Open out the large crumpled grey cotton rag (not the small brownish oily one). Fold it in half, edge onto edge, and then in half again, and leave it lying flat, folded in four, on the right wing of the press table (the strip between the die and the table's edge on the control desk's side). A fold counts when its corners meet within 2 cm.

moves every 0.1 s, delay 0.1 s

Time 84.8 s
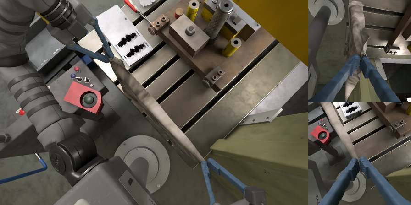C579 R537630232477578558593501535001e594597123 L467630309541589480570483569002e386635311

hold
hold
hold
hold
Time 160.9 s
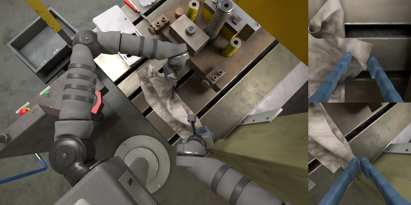C579 R554692257540585533585452522001e579589189 L524731331500600500584500554040e443646329

L481447504
L483457503
L489474502
hold
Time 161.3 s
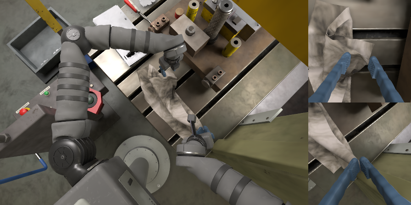C579 R554692257540585533585452522001e579589189 L519717332501600501584499554040e437639328

hold
hold
hold
hold
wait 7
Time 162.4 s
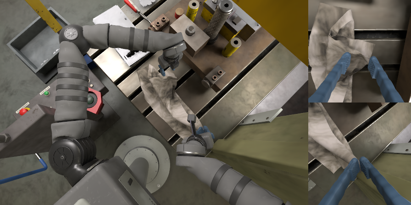C579 R554692257540585533585452522001e579589189 L518716332500600500584500554040e436638328

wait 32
L507513507500501500497
L513527514500503500496
L519540520500504500500
L521543521500505500500
L516532516
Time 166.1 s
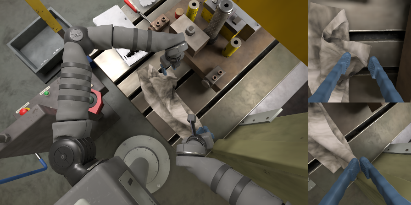C579 R554692257540585533585452522001e579589189 L521722335499600500585501552040e440641329

hold
L504507504
hold
hold
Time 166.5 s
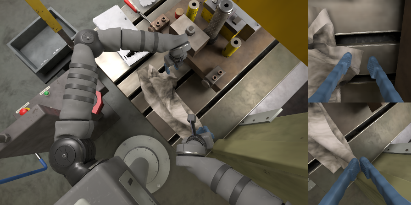C579 R554692257540585533585452522001e579589189 L525730339500600500587500549036e445644328

hold
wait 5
L500507501500502500497
L501513501500503500500
L501519501500503500500
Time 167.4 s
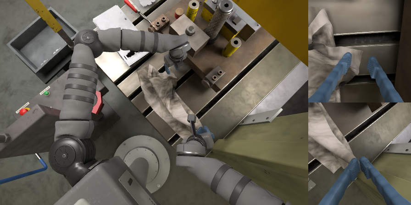C579 R554692257540585533585452522001e579589189 L525730339500600500587500549036e445645328

L501521500
L500519500
L500515500500501500492
L501510500
